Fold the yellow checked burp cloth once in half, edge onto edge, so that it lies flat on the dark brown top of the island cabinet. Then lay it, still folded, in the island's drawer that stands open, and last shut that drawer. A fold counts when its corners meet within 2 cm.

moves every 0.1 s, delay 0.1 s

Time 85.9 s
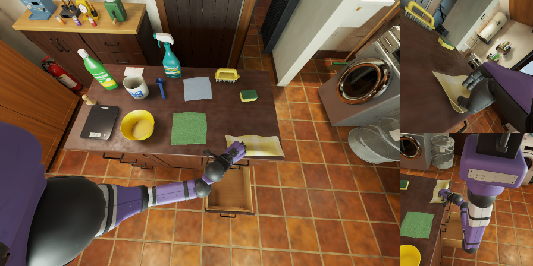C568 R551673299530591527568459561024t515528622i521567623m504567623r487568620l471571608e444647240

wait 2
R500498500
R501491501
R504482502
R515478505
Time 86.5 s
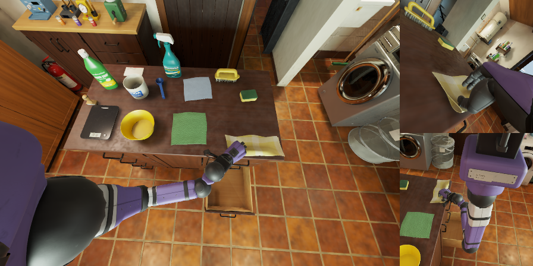C568 R551671299530592527568460561024t515528622i521567623m504567623r487568620l471571608e444647240

R527480506
R540488507
R546496507
R547503507
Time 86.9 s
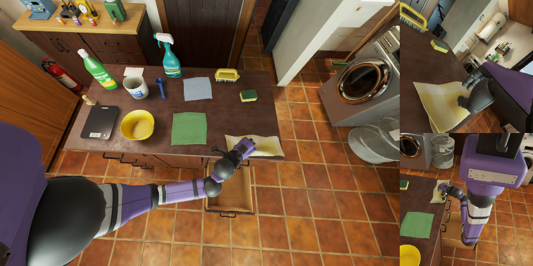C568 R561664302530591527568460561024t515528622i521567623m504567623r487568620l471571608e457648242

R543506506
R534507505
R524505504
R512503502
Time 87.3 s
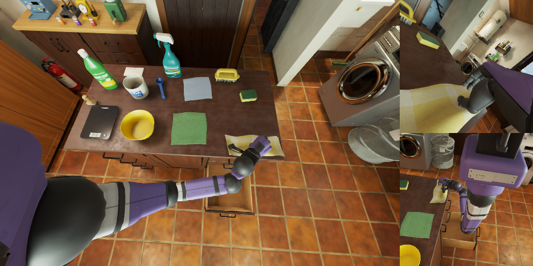C568 R580666305530592527568460561024t515528622i521567623m504567623r487568620l471571608e475645245

hold
hold
hold
R497507503
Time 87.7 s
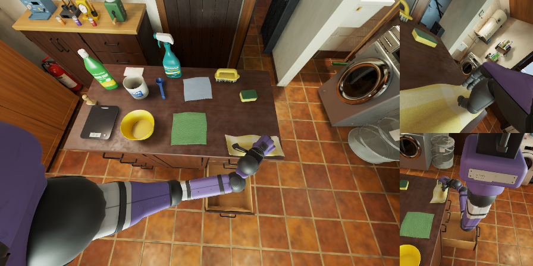C568 R582667305530592527568460561024t515528622i521567623m504567623r487568620l471571608e476645246

R495514506
R494517505
R497515502
R499510498
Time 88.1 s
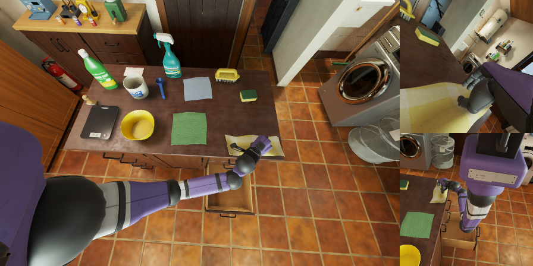C568 R580671306530592527568460561024t515528622i521567623m504567623r487568620l471571608e474646246

R500505495
R502501492
R502500492
R502500492
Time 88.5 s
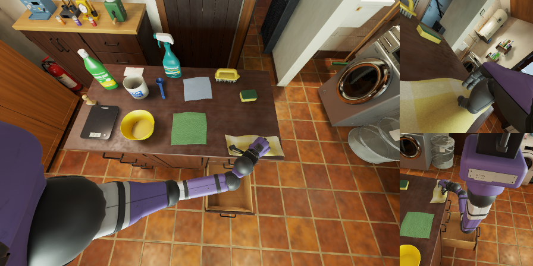C568 R580674304530591527568460561024t515528622i521567623m504567623r487568620l471571608e473646245

R501500493
hold
hold
hold
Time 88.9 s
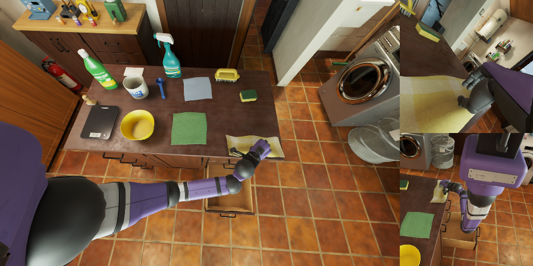C568 R581674302530591527568460561024t515528622i521567623m504567623r487568620l471571608e473646245

R500490501t500492500i500509500m500509500r500508500l501507499
R498481503t500483500i500517500m500515500r500515500l500514497
R493478509496497504500t500483500i500517500m500516500l501512498
R485484513492494509500t500488500m500511500r500512500l500510498
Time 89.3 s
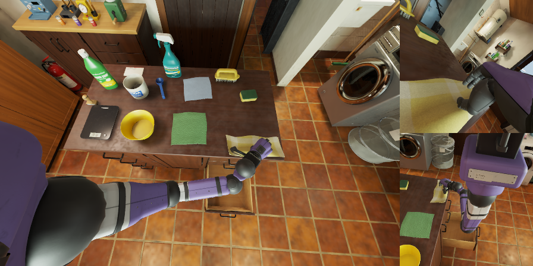C568 R580670303530591527568459561039t515521622i521575623m504575623r487575620l472577607e474646245

R481490516488492512500
R476498517485491514500
R478504516484490514500
R483508513485490513500
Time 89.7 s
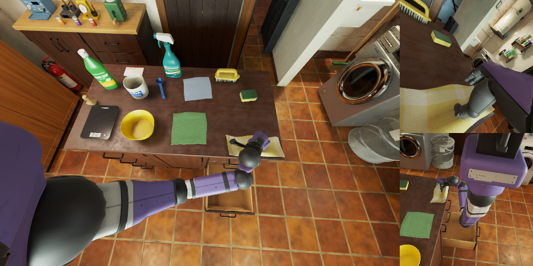C568 R572666308514598514566480573061t515509622i521586623m504586623r487587620l472587605e484643248

R490509508488492510500
R494508505492495507500
R497505502496497504500
R499502501
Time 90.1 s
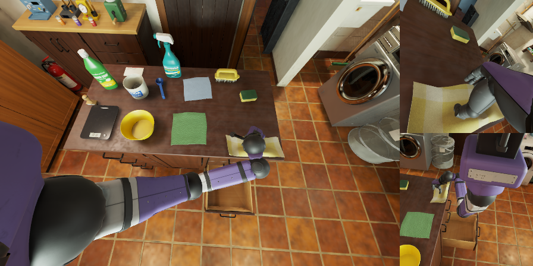C568 R566669312499600498559502581061t515509622i521586623m504586623r487587620l472587605e496637253

hold
hold
R498506501t500497500i500503500m500503500r500503499l500503499
R496511500500501500500
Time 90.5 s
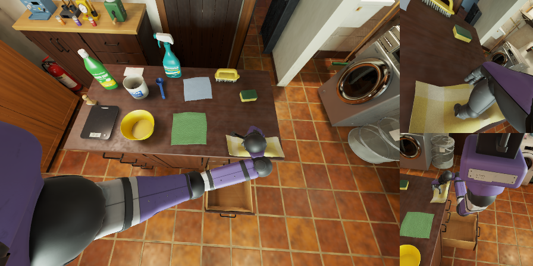C568 R566670312498600497558504582062t515509622i521586623m504586623r487587620l472587605e497637253

R494513500
R496510500500501500500i500501500
R498506500500501500500
hold
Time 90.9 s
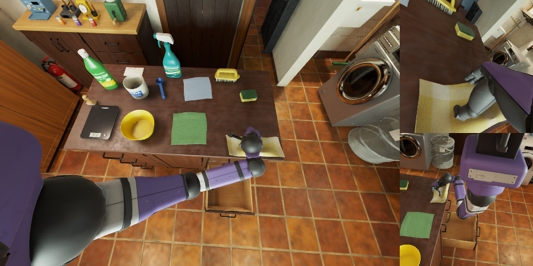C568 R564674312498600497558504581067t515506622i521589623m504589623r487590619l472590604e493639253

hold
hold
R500501500
hold
R500502500
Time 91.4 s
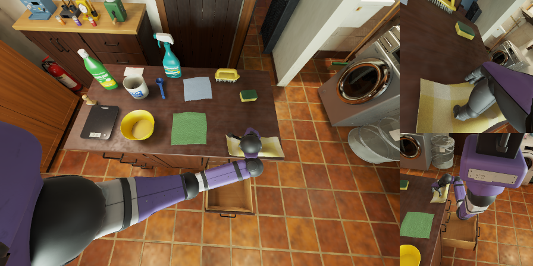C568 R564675312498600497559504581067t515506622i521589623m504589623r487590619l472590604e492639252

R500503500
R500503500
R500502500
R500502500
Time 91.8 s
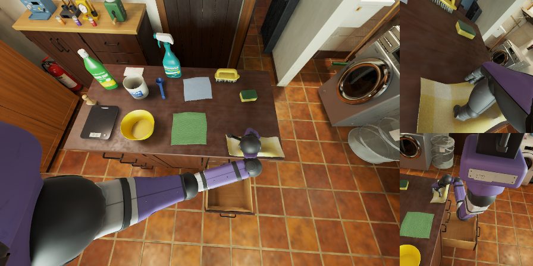C568 R564676312498600497559504581067t515506622i521589623m504589623r487590619l472590604e491640252

R500503500m500501500
R500500500
Rm500502500
hold
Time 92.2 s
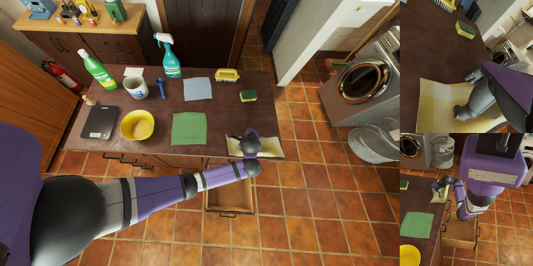C568 R564676312498600497559504581067t515506622i521589623m504588623r487590619l472590604e491640252

hold
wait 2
Rt500495500i500504499m500505500r500504500l500503499
Rt500491500i500509498m500511500r501506501l500507497
R500501500m500513499
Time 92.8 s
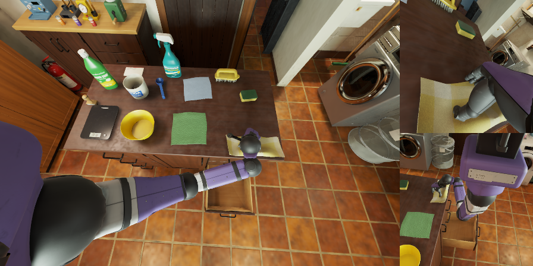C568 R564676312498600497559504581072t515504622i521591622m504591623r487592619l472591603e491640252

Rt500495500m500510499r500505500
Rm500507499
Rm500504500
Rm500501500r500501500
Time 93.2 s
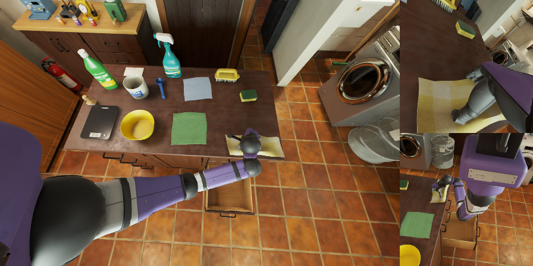C568 R564676312498600497559504581087t515498622i521598621m504603622r487598619l472597601e491640252

hold
Rm500499500
Rm500498501
Rm500497501
Rm500496501
hold
Rm500496500
Rm500496500
R499500500
R500494500500501500500m500497500
R501487501502501499500
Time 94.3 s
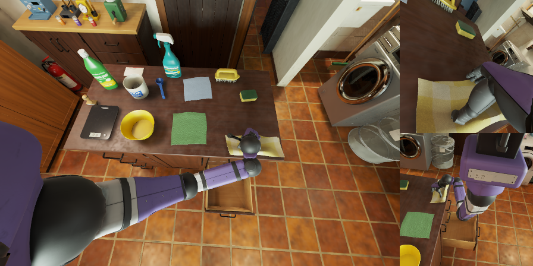C568 R564676312498600497559504581085t515497622i521598621m504598623r487598619l472597601e491640252

R504478501505503496500m500500501
R507475501508506494500m500501500
R516481501511507491500m500502500
R526490500513508488500
